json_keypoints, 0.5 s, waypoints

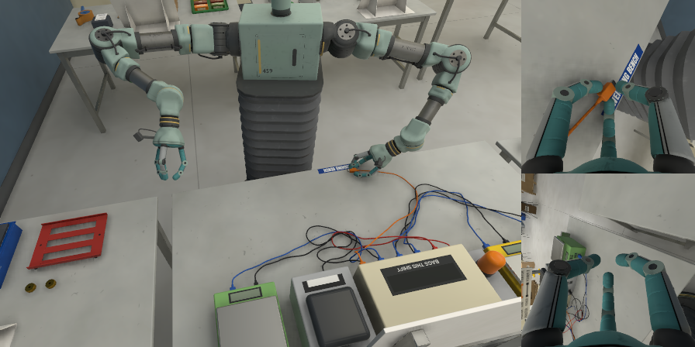R 502 -334 224, 74 0 -67, -67 0 -74, 27, tips 0 -21 146, 19 11 147, -18 11 147. L 258 311 18, 1 -71 -71, 1 -71 71, 24, tips 0 21 146, 17 -8 146, -18 -8 146. Base. Camera 1107 27 934, -66 -8 -75, -7 100 -4
{"right": {"points": [413.3, -333.6, 304.6, 517.9, -333.7, 241.3, 486.4, -333.8, 206.6], "thumb": [0.0, -21.4, 146.3], "index": [18.6, 10.8, 146.8], "middle": [-18.4, 10.9, 146.8]}, "left": {"points": [257.4, 395.6, 102.6, 258.6, 295.3, 33.1, 258.3, 326.3, 2.2], "thumb": [0.0, 21.2, 146.2], "index": [17.2, -8.0, 145.7], "middle": [-17.7, -8.1, 145.5]}, "base": [0.0, 0.0, 0.000]}

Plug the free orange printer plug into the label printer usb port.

{"right": {"points": [413.4, -333.6, 304.6, 517.9, -333.7, 241.2, 486.4, -333.7, 206.5]}, "left": {"points": [256.8, 394.2, 99.4, 258.0, 296.4, 27.4, 257.7, 322.8, 1.2], "thumb": [0.0, 17.2, 146.2], "index": [14.1, -8.5, 146.4], "middle": [-14.6, -8.5, 146.3]}}
